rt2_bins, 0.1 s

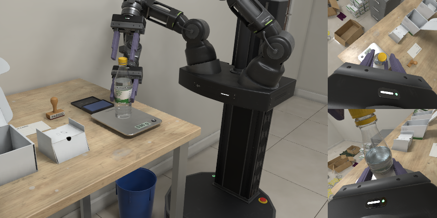R 582 -112 98, 71 57 -43, 62 -78 0, 61. L 570 -121 241, 48 29 -82, 52 -85 1, 53. Camera 1304 721 535, -69 -61 -40, -67 74 4

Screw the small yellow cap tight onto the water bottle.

0 128 128 128 128 128 128 132 128 128 128 128 128 136 212
